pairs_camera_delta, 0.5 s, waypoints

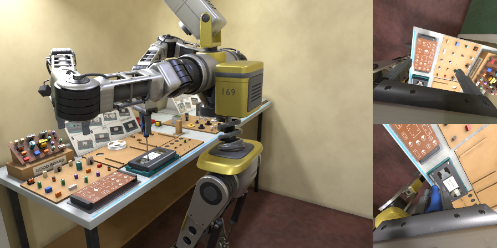R -150 22 1039, 2 95 30, -58 -23 78, 25. L -351 12 870, 2 95 30, -84 -14 52, 110. Base. Camera 1304, -2 -95 -30

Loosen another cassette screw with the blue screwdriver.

R: position x=-7 y=+9 z=-9 rotation rx=+1.5 ry=+64.6 rz=+20.0 grip=-25 | L: position x=+0 y=+0 z=-1 rotation rx=-0.1 ry=+0.1 rz=-0.2 | base forward=+0 left=+0 turn_left=+0.0
